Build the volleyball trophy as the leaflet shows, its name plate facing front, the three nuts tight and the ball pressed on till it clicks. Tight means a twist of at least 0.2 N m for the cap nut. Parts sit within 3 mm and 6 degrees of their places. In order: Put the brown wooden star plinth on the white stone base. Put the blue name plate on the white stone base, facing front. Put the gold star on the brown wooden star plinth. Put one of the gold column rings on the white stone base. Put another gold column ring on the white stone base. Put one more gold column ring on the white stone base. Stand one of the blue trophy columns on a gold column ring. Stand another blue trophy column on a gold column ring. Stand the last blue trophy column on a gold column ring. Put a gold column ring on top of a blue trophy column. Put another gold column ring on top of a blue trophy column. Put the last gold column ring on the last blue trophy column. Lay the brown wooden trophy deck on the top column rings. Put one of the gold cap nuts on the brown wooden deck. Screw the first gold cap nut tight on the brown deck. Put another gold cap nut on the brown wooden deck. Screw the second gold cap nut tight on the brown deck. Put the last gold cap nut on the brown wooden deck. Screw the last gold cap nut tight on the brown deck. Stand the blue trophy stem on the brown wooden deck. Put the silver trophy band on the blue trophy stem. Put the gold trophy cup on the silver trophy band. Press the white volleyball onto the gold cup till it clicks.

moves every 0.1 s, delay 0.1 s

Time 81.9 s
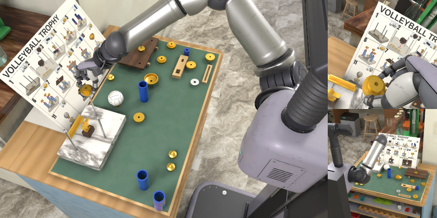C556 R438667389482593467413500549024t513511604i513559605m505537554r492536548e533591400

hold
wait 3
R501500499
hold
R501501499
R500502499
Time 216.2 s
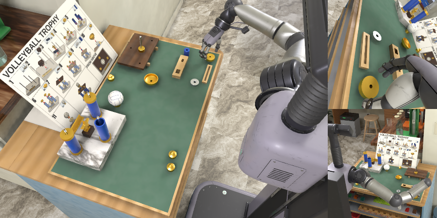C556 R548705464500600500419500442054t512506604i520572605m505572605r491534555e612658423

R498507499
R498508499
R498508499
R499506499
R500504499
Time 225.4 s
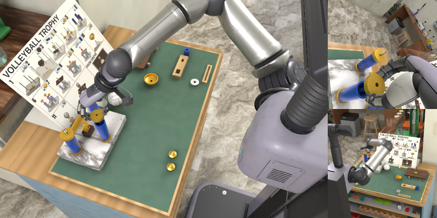C556 R449669365500600500404499473032t512515604i519561605m505560605r491536547e532603409

R501505499
R501505499
R500505499
R500505499
R500505499
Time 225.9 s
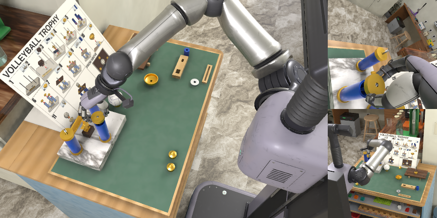C556 R449672365500600500404500473032t512515604i519561605m505560605r491536547e532603409

R500505498
R500505498
R500504498
R500504498
R500505498
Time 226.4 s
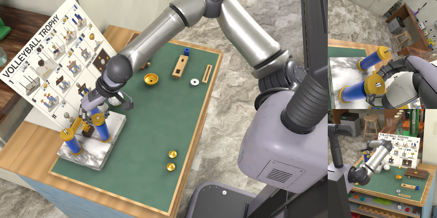C556 R449674365500600500404500473032t511515604i519560605m505560605r491536547e531604409

R500505498
R500505499e498505501
R501505499
R501505499
R501504499
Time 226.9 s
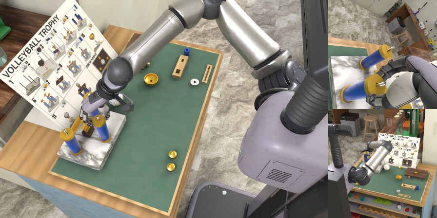C556 R449677365500600500404499473032t511515604i519560605m505560605r491536547e530605409

hold
R500501499
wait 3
Rt501508499i500496499m500497499
Rt500499500i500499500m500499500
Rt500498500i500502500m500501500
Rt500498500i500503500m500503500
Rt500497500i500504500m500504500
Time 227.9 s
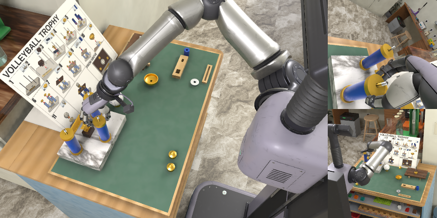C556 R449677365500600500404500473036t511513604i519562605m505561605r491536547e530606409

Rt501493500i500508500m500510500r500499502
Rt501494500i500508500m500509500r500498505
Rt501497500r500498506
Rt501499500r500499505
Rr500499504
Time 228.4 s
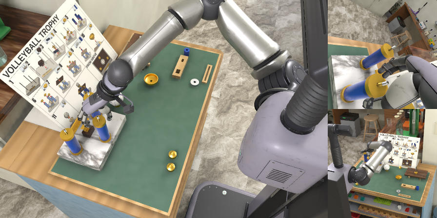C556 R449678365500600500404500473051t512507604i519571605m505571605r491534553e530606409

Rt501500500
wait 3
R501496499
R501492499
R502485499
R502479499
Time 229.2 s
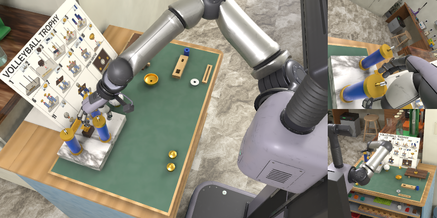C556 R449675365500600500404500473052t512507604i519571605m505571605r491533555e530605409

R501472500500501500500
R501468503500503500500
R503470510500508499500e512489504
R507476519500513499500
R509487526500518499500
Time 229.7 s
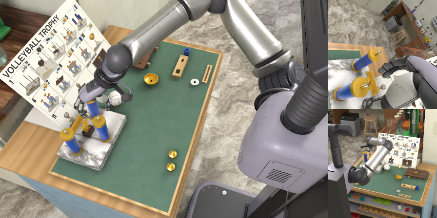C556 R450663368500600500402500481052t512507604i519571605m505571605r491533555e535600410

R510495529500520499500
R509499529501521499500
R509500529501521499500
R510500530501521500500e512493503
R511499531500521500500
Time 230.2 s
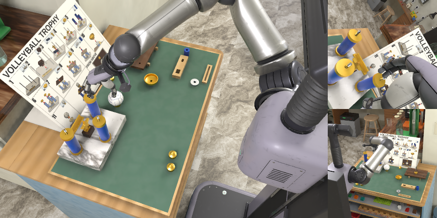C556 R454662380501600500400501508052t512507604i519571605m505571605r491533555e540596411

R511499531500522499500
R510500531500522499500
R510501531500521499500
R510501531500521499500
R511501531500521499500e507498503
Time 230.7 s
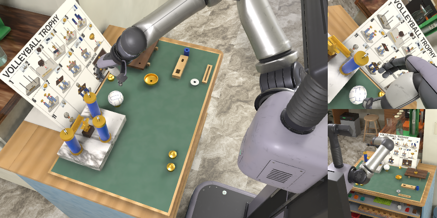C556 R459663395502600498410502543052t512507604i519571605m505571605r491533555e546593412

R511501530500521499500
R511500530500521499500
R510501532500521499500
R509502534500521499500
R508503536500521500500e502504504
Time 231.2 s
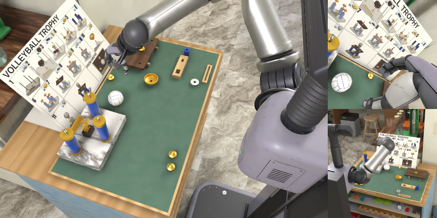C556 R463664410502600497428504569052t512507604i519571605m505571605r491533555e548592413

R507504538500521500500
R507505539500521500500
R507505539500522499500
R508506539500522499500e497507505
R509506539500521499500
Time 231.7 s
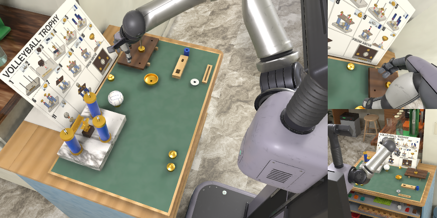C556 R466666427502600496454505589052t512507604i519571605m505571605r491533555e548595415

R509506539500521500500
R509506539500521500500
R508505538500521500500
R508506539500521500500
R508506539500521500500e491514505
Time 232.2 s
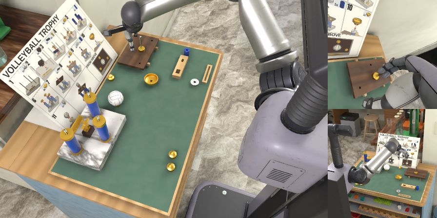C556 R470669443501600494481506598052t512507604i519571605m505571605r491533555e546598417

R508506539500521500500
R508505539500521500500
R507505538500521500500
R506507538500521500500
R506514536500520500500
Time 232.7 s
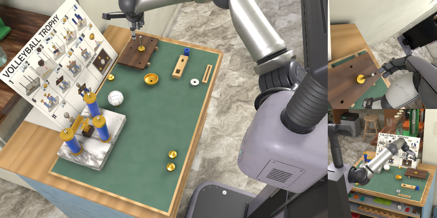C556 R473672462499600493516507598052t512507604i519571605m505571605r491533555e540606418

R507523532500518500500
R506533521500512500500
R504540511e490528504
R502541503501502500500
R501538501
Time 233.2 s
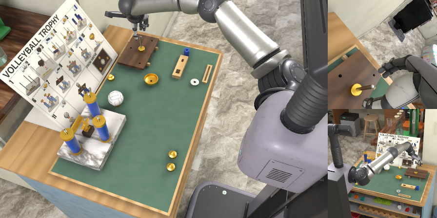C556 R475686472498600493533507594052t512507604i519571605m505571605r491533555e534618419

R500532500
R501526499
R501518499
R501512499
hold
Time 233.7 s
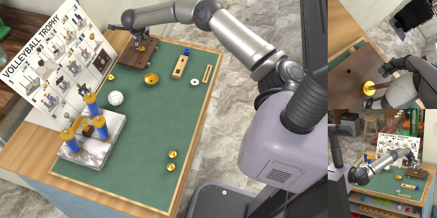C556 R475697472498600494533507594052t512507604i519571605m505571605r491533555e531624419

R501502499
hold
hold
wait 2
Rt500504500i500497500m500496500
R501500498t500505500m500498500
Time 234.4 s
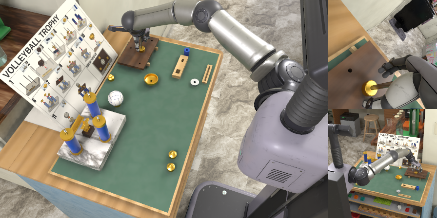C556 R475698472498600494533507594052t512507604i519571605m505571605r491533555e531624419

R501501497t500503500m500497500
R502503497t500504500i500498500
R501504498t501509499i500495500m500495499r500501498
R501504498t500501500i501500500m500499500r500501500
R501504499t500498500r500500501
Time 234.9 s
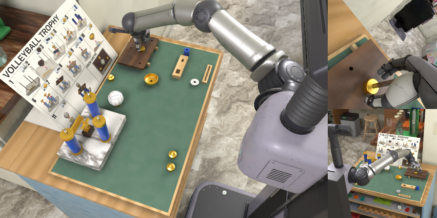C556 R476700471498600494533507594037t513516604i520566605m505566605r491534554e531625419

R501504498i500502500
R500504499
R500503499m500501500
R500503499
hold
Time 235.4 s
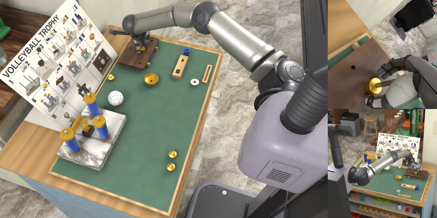C556 R476702471498600494533507594043t513512604i520568605m505567605r491534556e531626419

hold
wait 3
R500499498501500500500
hold
R500500498502500499500
hold
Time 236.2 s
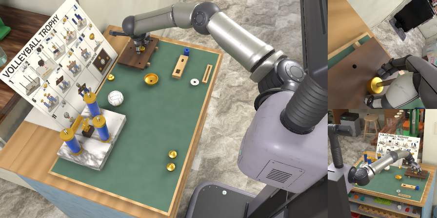C556 R475703471498600495533506594044t513512604i520568605m505568605r491534556e530626419

R501500498
R501499498501500500500
hold
hold
hold
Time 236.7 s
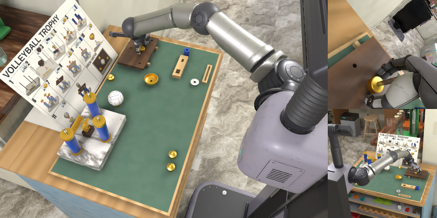C556 R476703471499600496533504594044t513512604i520568605m505568605r491534556e530626418

hold
Rt500505500i500495500m500495500
hold
Rt500505500i500495500m500495500
Rt500504500i500496500m500495500
Rt500504500i500496500m500495500
Ri500496500m500495500
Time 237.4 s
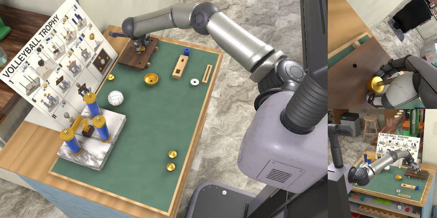C556 R476703471499600496533504594031t513517604i520561605m505561605r491534556e530626418

Rt500504500i500496500m500495500
Rt500504500i500496500m500495500
Rt500504500i500496500m500501500
Rt500505499i500498500m500498499r500500499
Rt501517495i499493498m500492497r500500498
Rt502521493i499490497m500489496r500500497
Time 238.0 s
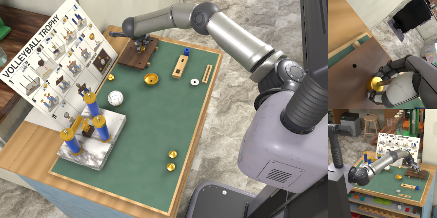C556 R476703471499600496533504594022t513522604i520557605m505557605r491534555e530626418

hold
Rt502521493i499489497m499488496r500500498
Ri498489497r500500498
Rr500500498
hold
Rm500489496r500500498
hold
hold
Rr500501498
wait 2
